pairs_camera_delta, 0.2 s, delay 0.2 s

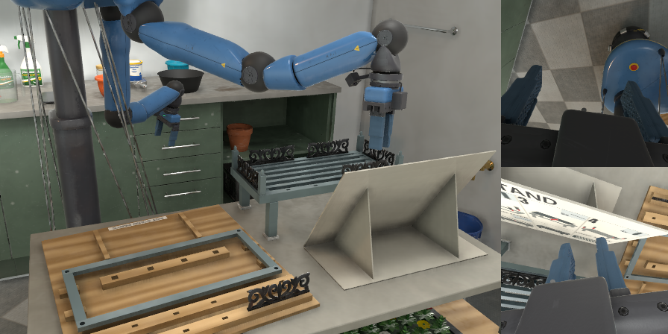R 285 -54 1067, -2 97 26, -64 19 -75, 28. L -371 -125 2091, -26 88 40, 67 47 -58, 94. Base. Camera 1492, 2 -93 -37

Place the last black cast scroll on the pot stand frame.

R: position x=-50 y=+19 z=-80 rotation rx=+0.5 ry=+28.9 rz=+4.6 | L: position x=+0 y=+0 z=+0 | base forward=+0 left=+0 turn_left=+0.0
